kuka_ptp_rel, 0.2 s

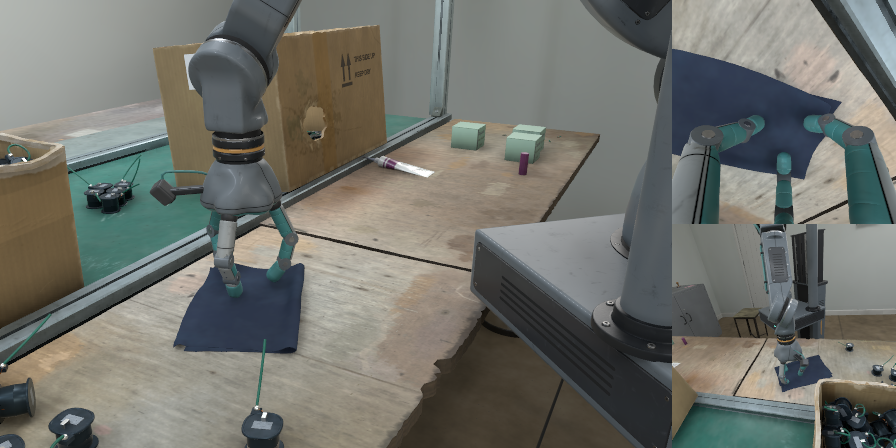R joints -62 45 104 -9 36 82, 298 440 779, 0 0 -100, 87 -50 0, 52, tips 0 -34 147, 29 17 147, -29 17 147. Torso joints 466. Camera -405 523 1115, 90 -26 -36, -27 -96 0

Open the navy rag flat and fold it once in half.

PTP_REL {A1 0.05, A2 0.62, A3 -0.15, A4 0.14, A5 -0.54, A6 0.10}
GRIP(51.6)
